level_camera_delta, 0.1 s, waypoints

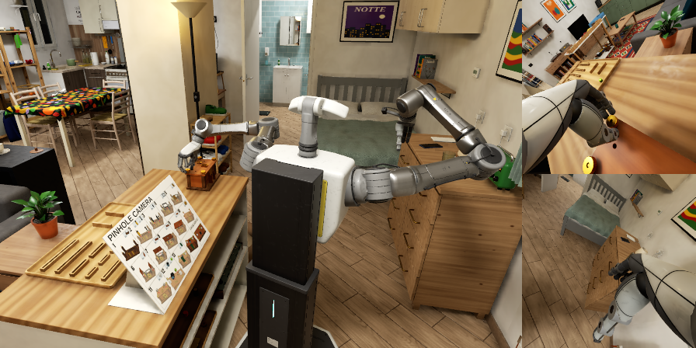R 610 481 1350, 0 100 0, 49 0 87, 104, tips 9 -10 133, 25 112 135, 7 113 135, -11 113 131. L -376 688 1532, 0 100 1, 69 -1 73, 27, tips 15 -29 134, 26 -72 135, 7 -73 136, -11 -43 72. Base. Camera 808, 0 42 91, 100 0 0

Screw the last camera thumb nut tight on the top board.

R499500500 L498500500499447499501t500500500i500500500r500500499 B500500500
